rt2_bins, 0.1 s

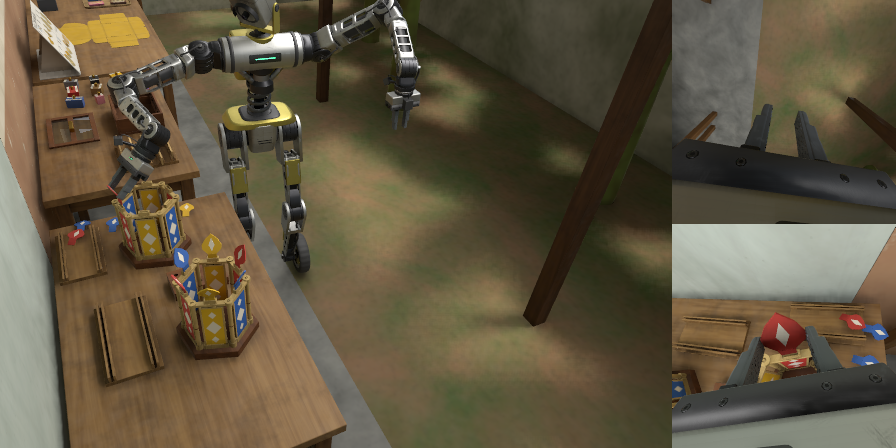R 497 -562 275, 29 -69 -67, -92 -39 0, 53. L 452 393 340, 1 0 -100, -7 100 0, 30. Base. Camera 1920 -434 1233, -72 30 -63, 34 94 5

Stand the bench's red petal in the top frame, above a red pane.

0 128 128 127 128 128 128 143 128 128 128 128 128 128 186 128 128 128
